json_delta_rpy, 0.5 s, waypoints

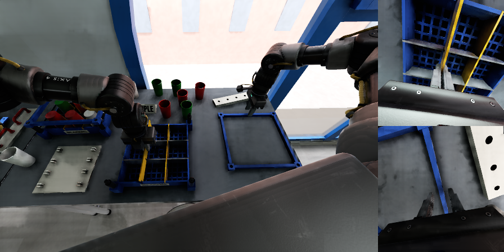R 502 -464 893, 0 0 -100, 96 -26 0, 36. L 430 67 920, 1 0 -100, -27 -96 0, 3. Base. Head -17 54. Camera 120 -21 1450, 56 -17 -81, -29 -96 0

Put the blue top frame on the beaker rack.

{"right": {"position": {"x": 0.5, "y": 0.4, "z": -23.9}, "rotation": {"roll": 0.1, "pitch": 0.2, "yaw": 0.2}}, "left": {"position": {"x": 1.3, "y": -0.6, "z": -13.3}, "rotation": {"roll": 0.1, "pitch": 0.4, "yaw": 0.0}, "grip": 0.00}, "head": {"pan": -0.5, "tilt": -0.1}}
